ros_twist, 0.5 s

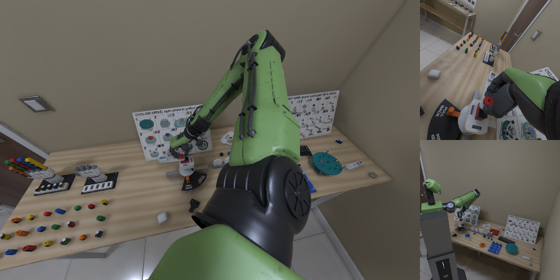R 408 -311 192, -4 6 -100, 86 52 -1, 17, tips 14 30 124, 24 62 125, 6 62 125, -10 41 58. Base. Head -58 50. Camera 90 -66 757, 34 -54 -77, -85 -53 0

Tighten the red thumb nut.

twist: {linear: {x: 0.000, y: 0.000, z: 0.000}, angular: {x: 0.01, y: -0.01, z: -0.02}}
gripper: {position: 0.024}
thumb: {thumb_x: -0.003, thumb_y: -0.035, thumb_z: 0.008}
index: {index_x: 0.004, index_y: 0.023, index_z: 0.004}
middle: {middle_x: 0.001, middle_y: 0.020, middle_z: 0.004}
ring: {ring_x: 0.000, ring_y: 0.000, ring_z: 0.000}
cmd_vel: {linear: {x: 0.000, y: 0.000}, angular: {z: 0.000}}
head: {pan: 0.00, tilt: 0.00}
